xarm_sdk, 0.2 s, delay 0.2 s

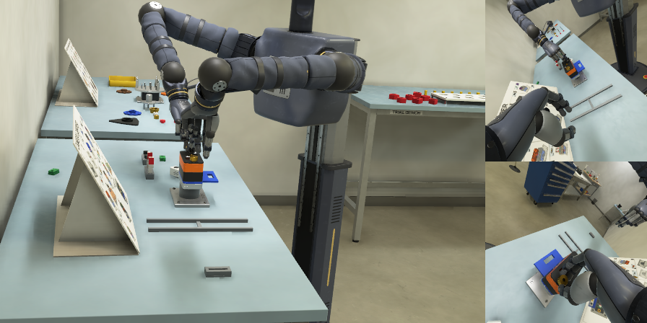R 397 -53 996, 0 -1 -100, 12 99 -1, 13, tips 13 33 124, 24 62 125, 6 60 125, -10 41 58, -21 40 52. L 582 290 1088, 0 0 -100, 34 94 0, 26, tips 14 -26 124, 24 -67 125, 6 -67 125, -10 -40 66, -22 -39 60. Base. Camera 1465 1550 1490, -60 -76 -27, -79 60 8
right.set_servo_cartesian([397.1, -52.6, 996.3, -179.4, 0.3, 173.3])
right.set_gripper_position(119)
right.move_thumb(13.4, 32.6, 123.8)
right.move_index(23.6, 62.3, 125.0)
right.move_middle(5.7, 60.0, 124.8)
right.move_ring(-9.8, 40.7, 57.5)
right.move_little(-21.2, 39.9, 52.1)
left.set_servo_cartesian([582.2, 290.2, 1088.0, -180.0, 0.1, 160.0])
left.set_gripper_position(231)
left.move_thumb(14.4, -26.2, 124.0)
left.move_index(23.7, -67.4, 125.2)
left.move_middle(6.1, -67.3, 125.0)
left.move_ring(-10.1, -40.0, 65.8)
left.move_little(-21.6, -38.7, 59.8)
base.move(0.0, 0.0, 0.0)

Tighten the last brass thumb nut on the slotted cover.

right.set_servo_cartesian([392.8, -52.2, 996.2, -179.4, 0.3, 148.5])
right.set_gripper_position(0)
right.move_thumb(19.2, 48.6, 118.8)
right.move_index(22.1, 53.9, 122.2)
right.move_middle(5.5, 53.3, 121.4)
right.move_ring(-9.7, 42.2, 56.1)
right.move_little(-21.2, 41.0, 51.3)
left.set_servo_cartesian([581.6, 290.8, 1087.7, -180.0, 0.2, 159.9])
left.set_gripper_position(233)
left.move_thumb(14.3, -26.0, 123.9)
left.move_index(23.7, -67.3, 125.2)
left.move_middle(6.0, -66.8, 125.2)
left.move_ring(-10.2, -39.9, 65.8)
left.move_little(-21.4, -38.7, 59.8)
